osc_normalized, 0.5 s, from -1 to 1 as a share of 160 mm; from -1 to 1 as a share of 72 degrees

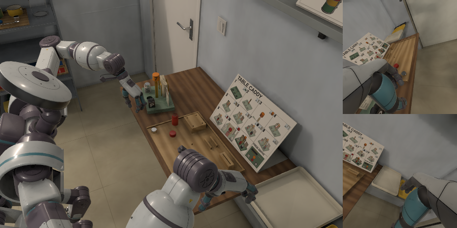R 675 -497 337, 0 0 -100, 100 0 0, 119, tips 21 -14 152, 30 130 154, 6 130 155. L 523 274 116, 0 1 -100, -69 73 1, 35, tips 21 -30 153, 34 -85 155, 9 -86 154. Camera 386 -908 1122, 21 71 -67, 96 -28 0

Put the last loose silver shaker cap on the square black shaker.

[0.000, 0.000, 0.000, 0.000, 0.000, 0.000, -1.00, 0.000, 0.000, 0.000, 0.000, 0.000, 0.000, 0.000, 0.000, 0.000, 0.277, -0.389, 0.004, 0.005, 0.003, 0.285, 0.42, 0.000, 0.000, 0.000, 0.000, 0.000, 0.000, 0.000, 0.000, 0.000]
